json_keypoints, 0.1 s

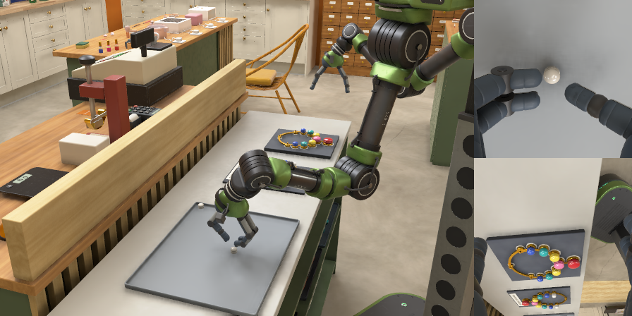R 700 -230 992, -14 22 -97, -84 -54 0, 126, tips 0 -75 146, 12 74 147, -12 74 147. L 195 680 855, -2 -2 -100, 91 42 -2, 20, tips 0 19 129, 12 -18 131, -12 -18 130. Base. Camera -712 1380 1608, 72 -57 -41, -62 -79 0
{"right": {"points": [716.9, -255.5, 1107.9, 761.1, -190.0, 991.8, 638.4, -269.3, 992.2], "thumb": [0.0, -74.9, 145.6], "index": [11.5, 73.6, 146.7], "middle": [-11.5, 73.6, 146.7]}, "left": {"points": [196.9, 681.8, 975.1, 212.6, 688.4, 854.6, 176.4, 671.5, 855.6], "thumb": [0.0, 19.0, 129.5], "index": [11.5, -17.7, 130.5], "middle": [-11.5, -18.3, 130.5]}, "base": [0.0, 0.0, 0.000]}

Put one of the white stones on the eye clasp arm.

{"right": {"points": [716.9, -255.7, 1107.9, 761.1, -190.0, 991.9, 638.4, -269.3, 992.2]}, "left": {"points": [196.7, 679.5, 968.3, 212.4, 686.0, 847.8, 176.3, 669.2, 848.8], "thumb": [0.0, 19.1, 129.4], "index": [11.5, -17.8, 130.4], "middle": [-11.5, -18.4, 130.4]}, "base": [0.1, -0.1, 0.000]}
